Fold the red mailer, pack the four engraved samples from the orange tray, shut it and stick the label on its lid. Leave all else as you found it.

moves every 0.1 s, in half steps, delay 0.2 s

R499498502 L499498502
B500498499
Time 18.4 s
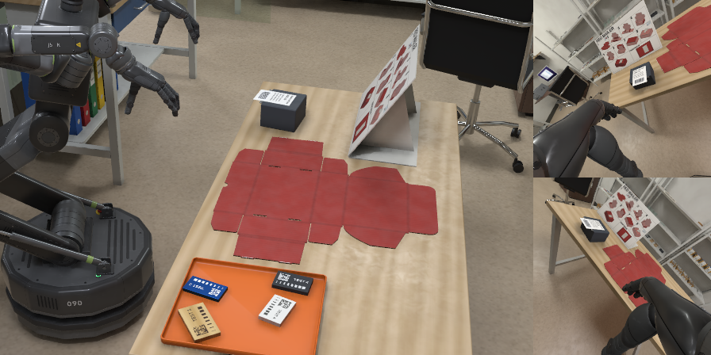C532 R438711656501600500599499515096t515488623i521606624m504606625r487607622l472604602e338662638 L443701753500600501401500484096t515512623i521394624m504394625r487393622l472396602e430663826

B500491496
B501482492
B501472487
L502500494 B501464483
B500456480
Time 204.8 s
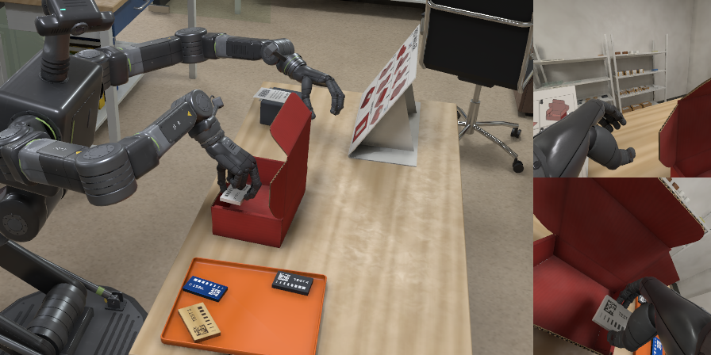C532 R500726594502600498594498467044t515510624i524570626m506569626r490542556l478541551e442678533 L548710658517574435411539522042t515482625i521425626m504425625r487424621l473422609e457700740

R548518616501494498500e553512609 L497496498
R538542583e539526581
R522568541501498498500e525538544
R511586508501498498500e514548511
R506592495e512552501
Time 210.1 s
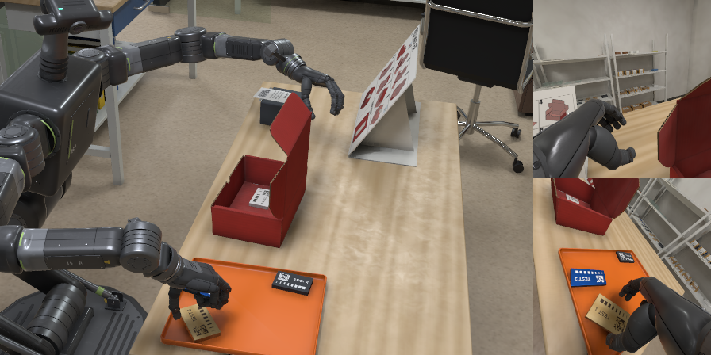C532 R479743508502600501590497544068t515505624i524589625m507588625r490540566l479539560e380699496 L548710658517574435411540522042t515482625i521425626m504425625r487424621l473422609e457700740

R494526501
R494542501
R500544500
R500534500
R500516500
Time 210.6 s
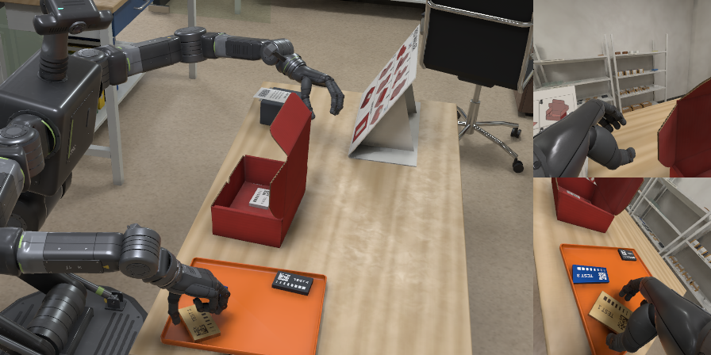C532 R478749508502600501590497544068t515505624i524589625m507588625r490540566l479539560e380700496 L548710658517574435411540522042t515482625i521425626m504425625r487424621l473422609e457700740

hold
hold
hold
Rt500505500i500497500m500497500
Rt500507500i500495500m500495500
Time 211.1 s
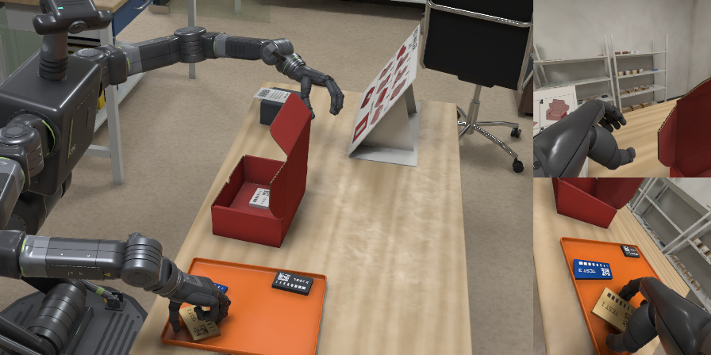C532 R479752508502600501590498544068t515505624i524589625m507588625r490540566l479539560e380700496 L548710658517574435411540522042t515482625i521425626m504425625r487424621l473422609e457700740

Ri500495500
R499504502i500495500m500495500
Rt500507500i500495500m500495500
Ri500495500m500495500
Ri500495500m500495500
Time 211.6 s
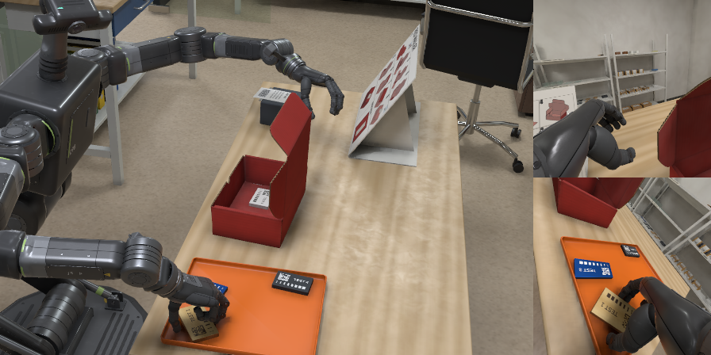C532 R479752507502600501590498543060t515506624i524582625m507582625r490540566l479539560e380700496 L548710658517574435411540522042t515482625i521425626m504425625r487424621l473422609e457700740

Rt500507501i500495500m500495500
Rt500507501i500495500m500495500
Ri500495500m500495500
Rt500501500i500499500m500495500
Rt500507500i500498500m500499500
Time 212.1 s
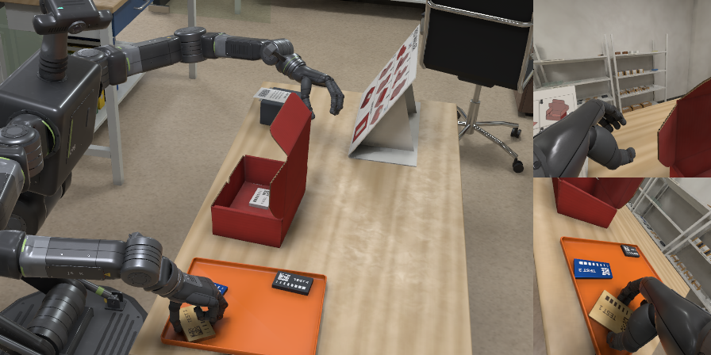C532 R479752507502600501590498543053t515508624i524576625m507575625r490540566l479539560e381700496 L548710658517574435411540522042t515482625i521425626m504425625r487424621l473422609e457700740

Rt501515499i499495499m500496499r500500497l500500498
Rt501523498i499491498m499494498
Rr500500497l501500497
R499502504t501523498i499491499m500492498r500500497l501501497
R500484503m500492498r500500497
R500452503r500500497l500500498
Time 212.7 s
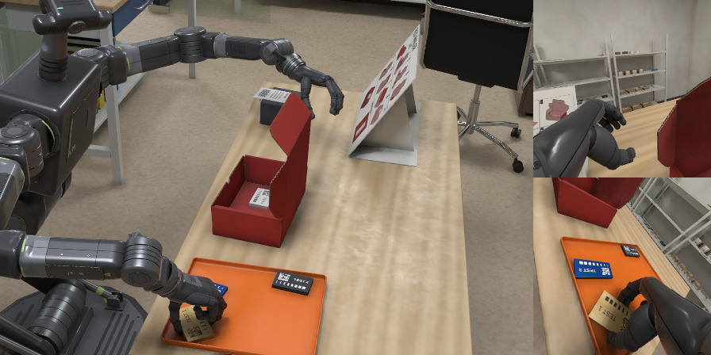C532 R479752507502600501590498543050t515508624i523574625m506573625r490540563l479539557e380700496 L548710658517574435411540522042t515482625i521425626m504425625r487424621l473422609e457700740

R504422515501504498500i499490498m500491497r500500497l500500498
R505410541501508498500
R510422580500516500500r500501497l500501498
R514444618500522500500e527484500
R519464642500526500500e545478503
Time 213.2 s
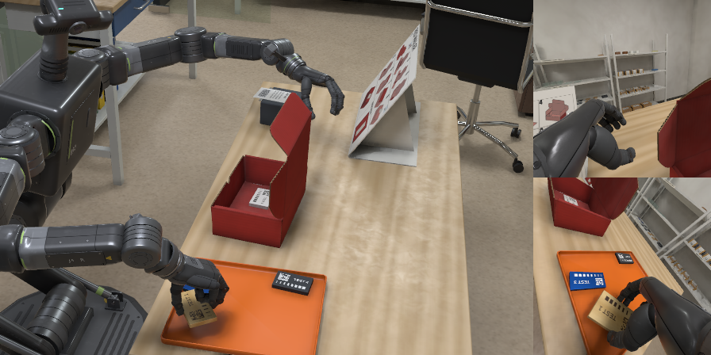C532 R480738512503600501592497540049t515509624i523574626m507574625r490540559l479540553e381699496 L548710658517574435411540522042t515482625i521425626m504425625r487424621l473422609e457699740

R523470647500528500500r500501499l500501499e566474509
R523470650500530500500e585470516
R523470650500530500500e601464525
R525470651501530498500r500501499l500501499e616458539
R531472650501532498500e630452557
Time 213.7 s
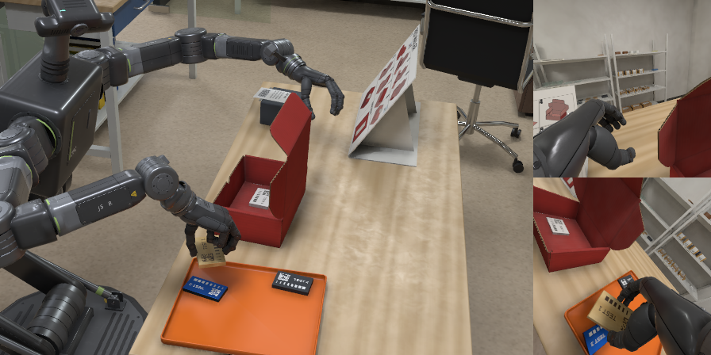C532 R485729547502600500598498518049t515509624i523574626m507574625r490541557l478541552e398692499 L548710658517574435411539522042t515482625i521425626m504425625r487424621l473422609e457700740

R542484648500536500500e644448582
R551498645500538500500e647456604
R555510638502538501500e638466620
R554518625503538500500
R548532590501530498500
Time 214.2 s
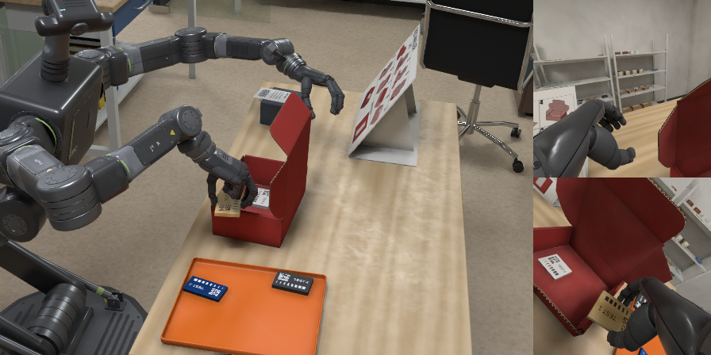C532 R497727586502600499599498486049t515509624i523574626m507574625r490542556l478542551e432681520 L548710658517574435411540522042t515482625i521425626m504425625r487424621l473422609e457700740

R531562548
R519586512500506500500
R510594493e513548502
R506582489e507538500
R503560492
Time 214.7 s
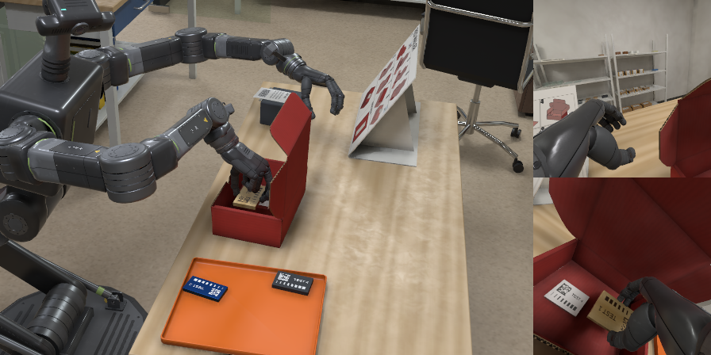C532 R505740598502600499596498472049t515509624i523574626m507574625r490542556l478542551e445687533 L548710658517574435411540522042t515482625i521425626m504425625r487424621l473422609e457700740

R501534498
R498516499
hold
hold
hold
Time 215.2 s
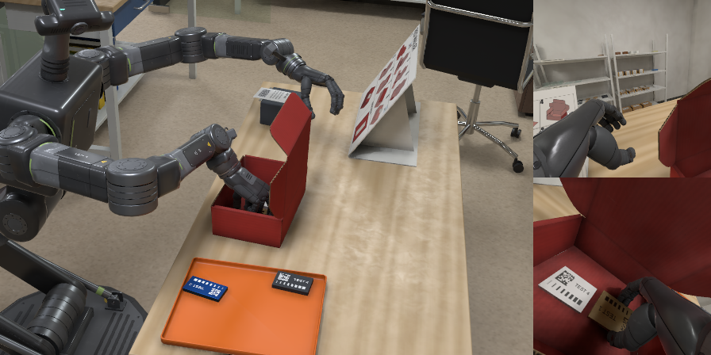C532 R506752597502600499596498472049t515509624i523574626m507574625r490542556l478542551e446691533 L548710658517574435411540522042t515482625i521425626m504425625r487424621l473422609e457700740

Rt501515499i500493499m499494499
Rt500504500i500498500m500498500
Rt500499500i500501500m500501500
Rt500499500i500501500m500501500
Rt500499500i500502500m500502500
Rt500498500i500502500m500502500
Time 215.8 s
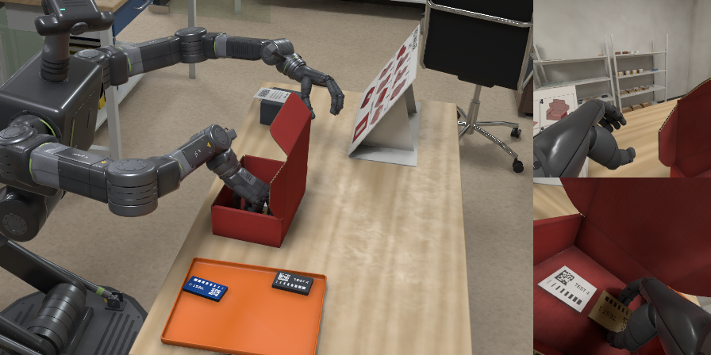C532 R506752597502600499596498472052t515507624i524575626m507575625r490542556l478542551e446691533 L548710658517574435411540522042t515482625i521425626m504425625r487424621l473422609e457700740

Rt500495500i500508500m500508500r500499502l500499501
R497498500i500510500m500510500r500499504l501498503
Rt500499500l501498506
Rt500503500r500499507l500499504
R498498499t500504500
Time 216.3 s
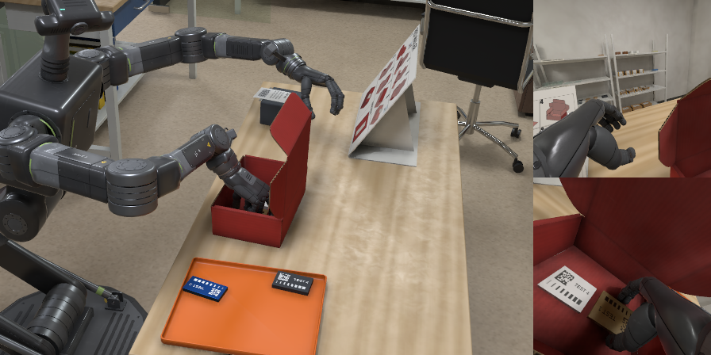C532 R506751597502600499596498472066t515503625i524584626m507584626r490541559l478540553e446691533 L548710658517574435411540522042t515482625i521425626m504425625r487424621l473422609e457700740

Rl500500502
R497486500r500500502
R493450500
R489412502l500500502
R484390501e487444498
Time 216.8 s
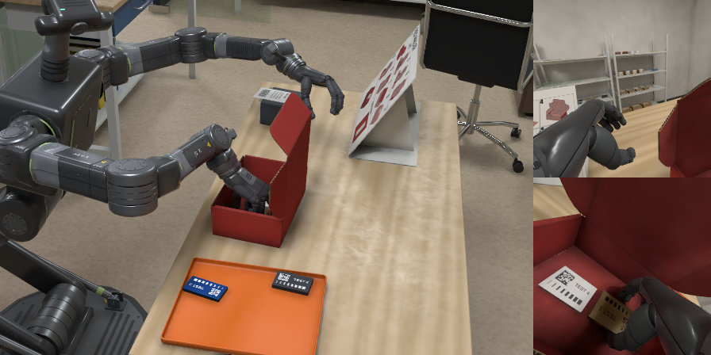C532 R506750598502600499596498472065t515507625i524587626m507586626r490540565l478540557e445690533 L548710658517574435411540522042t515482625i521425626m504425625r487424621l473422609e457700740

R477392490500494500500r500500501e477442488
R463418453500480500500l501499501
R447452411500464500500
R438476379500454500500
R437486371500448500500
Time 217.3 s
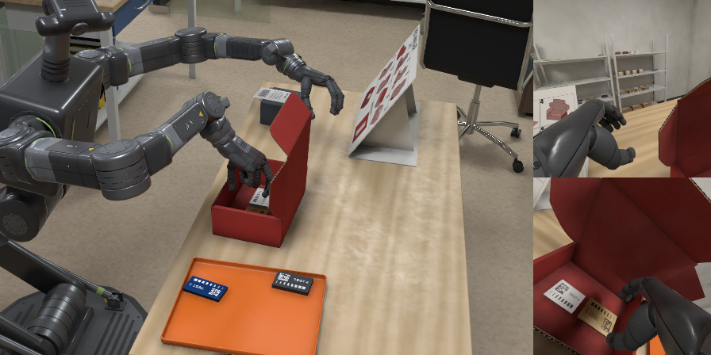C532 R500728593502600499598497481064t515507625i524587626m507586625r490540566l479539560e435681523 L548710659517574435411540522042t515482625i521425626m504425625r487424621l473422609e457700740

R445498369502440501500e358542402
R458506376502432501500
R468512389500428500500
R474518404498426499500
R479520417498426499500
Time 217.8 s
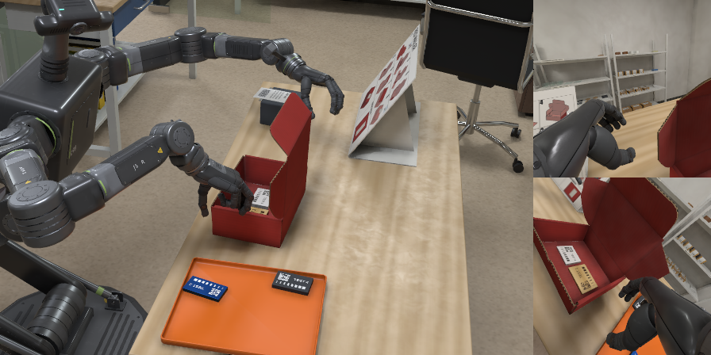C532 R487726562502600501595498530064t515507625i524587626m507586625r491540566l479539560e403691500 L548710658517574435411540522042t515482625i521425626m504425625r487424621l473422609e457700740

R481520421500426500500
R480522423500426500500
R480530430500430500500
R483554445498444499500
R489570464498462499500
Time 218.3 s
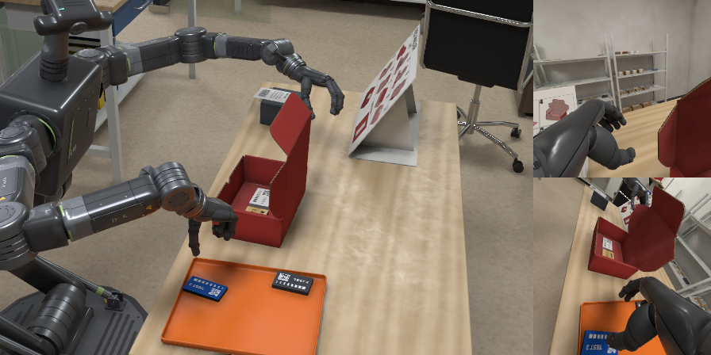C532 R481733539501600503556497583064t515507625i524587626m507586625r491540566l479539560e396697498 L548710658517574435411540522042t515482625i521425626m504425625r487424621l473422609e457700740

R495550484500482500500
R498518496
hold
hold
hold
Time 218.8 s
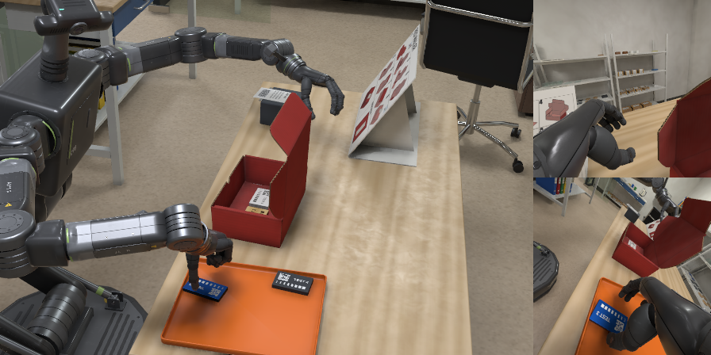C532 R480743534501600503541497591064t515507625i524587626m507586625r491540566l479539560e397700498 L548710658517574435411540522042t515482625i521425626m504425625r487424621l473422609e457700740

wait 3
R500496503
hold
R499498502
hold
Ri500501500m500499500
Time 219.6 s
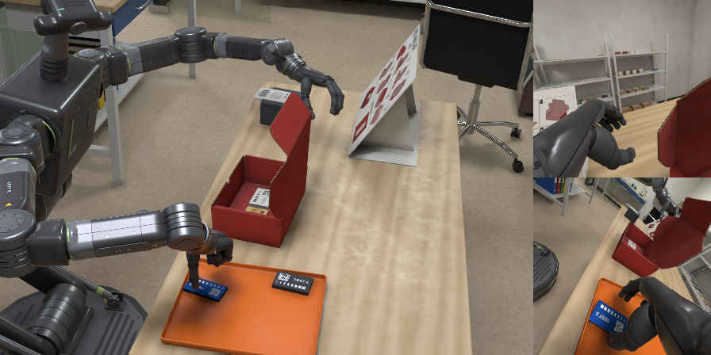C532 R481743534501600503541497591064t515507625i524587626m507586625r491540566l479539560e398700498 L548710658517574435411540522042t515482625i521425626m504425625r487424621l473422609e457700740

R497508500
R496526499t501511500i500495500m500494499r500500498l500500499e498500499
R496540499t500502500i500499500m500498500r499500500l500501500
R497544498t501508500i500497500m500495500r500500499l500500499
R497532500498498499500t500497500m500502501r500500501l500500501
R497516500i500499500m500502500
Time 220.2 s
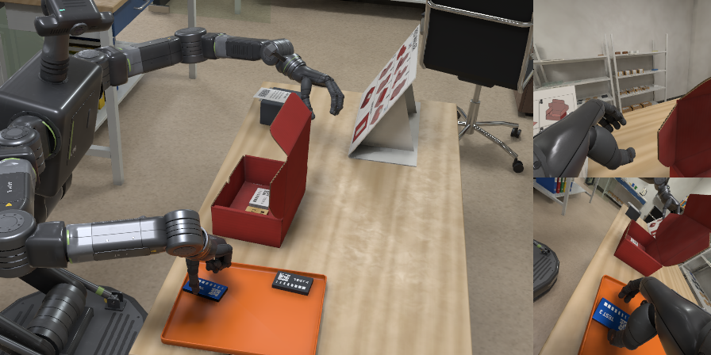C532 R480748534501600503541497591056t515512625i524585626m507583625r490540566l479539559e397701498 L548711658517574435411539522042t515482625i521425626m504425625r487424621l473422609e457700740

hold
Rt499496500
hold
Rt500502500i500498500m500496500
Rt500504500i500496500m500495500
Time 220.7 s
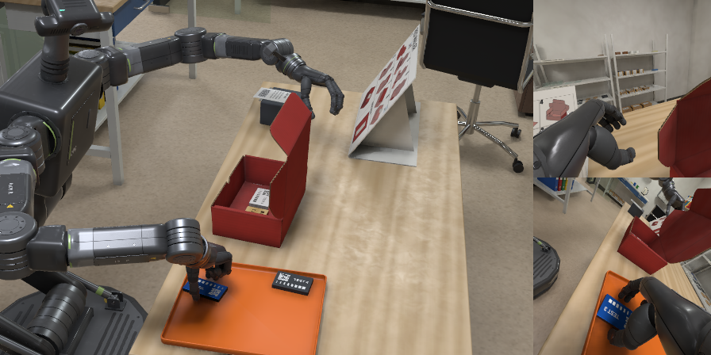C532 R480751534502600502540498592057t515511625i524584626m507584625r490540566l479539560e397701498 L548710658517574435411540522042t515482625i521425626m504425625r487424621l473422609e457700740

Rm500495500
Rt500504500i500496500m500495500
Rt500504500i500495500m500495500
Rt500504500i500495500m500495500
Rt500504500i500494500m500495500
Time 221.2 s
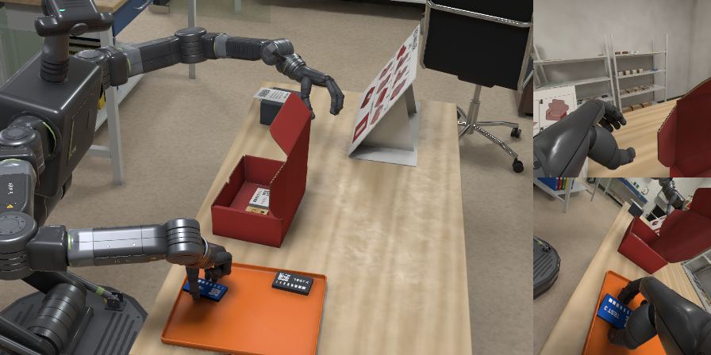C532 R480751534502600502540498592049t515513625i524577626m507577625r490540566l479539560e397701498 L548710658517574435411540522042t515482625i521425626m504425625r487424621l473422609e457700740

Rt500505500i500494500m500498500
Ri500494500m500501500
Rt500505500i500493500m500502500
Rt500502499i500498499m500498499
Rt500510499i499495499m500494499r500500498l500500498
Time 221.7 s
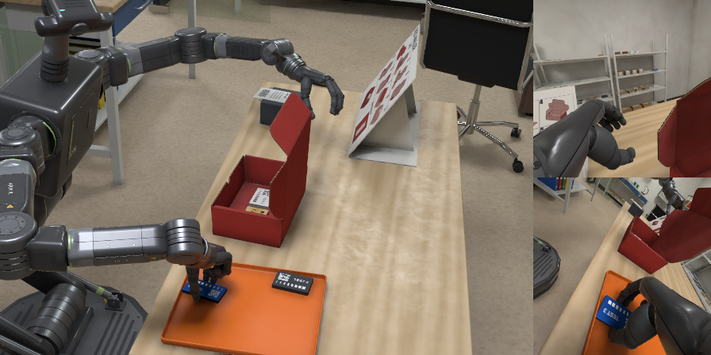C532 R480751534502600502540498592044t515514625i524571626m507575626r490540566l479539560e397701498 L548710658517574435411540522042t515482625i521425626m504425625r487424621l473422609e457700740

Rt501518497i499492498m499491498r500500497
Rt501522497i499490498m499491498l501500497
Rr500500497l501501497
Ri499489498m500492498r500500497
Rt501521496i499489497l501500498
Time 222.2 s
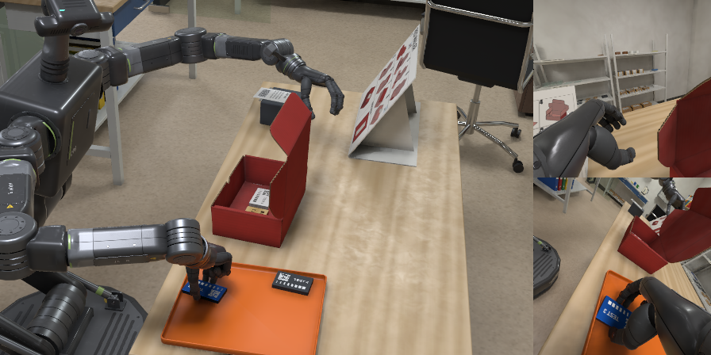C532 R480752534502600502540498592040t515515624i524570626m506571625r490540563l479539557e397701498 L548710658517574435411540522042t515482625i521425626m504425625r487424621l473422609e457700740

Rr500500497l500500498
hold
Rr500500497l500500498
R499500502
R499498502r499501498l500501498
R498482503
R498454503
